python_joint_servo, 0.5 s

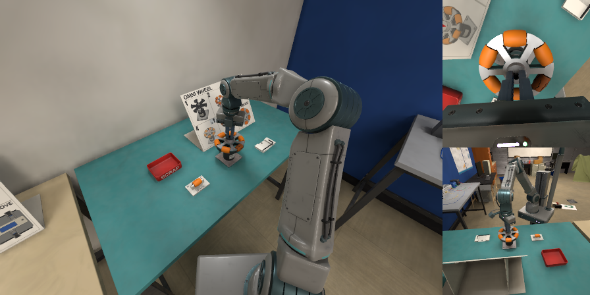R joints 21 33 45 87 -25 69 -135, 597 89 146, 2 -1 -100, -28 -96 0, 8. Torso joints 465. Base. Head -2 43. Camera 7 147 622, 73 -2 -68, -3 -100 0
arm.servo_j([0.361, 0.582, 0.786, 1.519, -0.441, 1.207, -2.360])
arm.gripper.move(0.008)
torso.move(0.465)
base.move(0.000, 0.000, 0.000)
head.move(-0.033, 0.750)

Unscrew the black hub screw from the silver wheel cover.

arm.servo_j([0.251, 0.534, 0.607, 1.518, -0.324, 1.180, -1.667])
arm.gripper.move(0.018)
head.move(-0.035, 0.750)
